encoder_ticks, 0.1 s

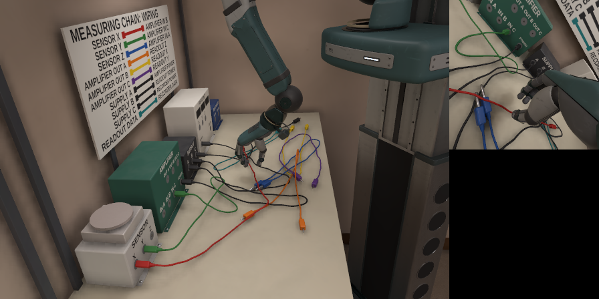R joints 44 76 133 -67 -13, 290 -211 60, -8 -11 -99, 83 -55 0, 25, tips 15 27 125, 24 67 126, 7 66 126. Torso joints 848. Base. Camera 659 647 567, -28 -85 -44, -93 35 -9
2546,2916,3561,1286,1901,25,15,27,125,24,67,126,7,66,126,848,0,0,2048

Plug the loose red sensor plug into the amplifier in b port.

2539,2927,3558,1278,1903,25,15,27,125,23,67,126,7,66,126,848,0,0,2048
